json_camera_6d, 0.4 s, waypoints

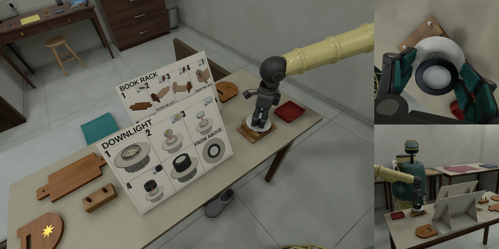R 308 -31 781, 10 65 75, 41 -72 56, 74. Camera 680, -11 -65 -75
{"arm": {"position": [0.308, -0.031, 0.781], "rotation": [-0.907, -0.252, 0.337, 0.409, -0.718, 0.564], "gripper": 0.074}}

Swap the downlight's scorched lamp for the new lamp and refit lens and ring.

{"arm": {"position": [0.308, -0.031, 0.780], "rotation": [-0.701, -0.487, 0.521, 0.705, -0.583, 0.403], "gripper": 0.074}}
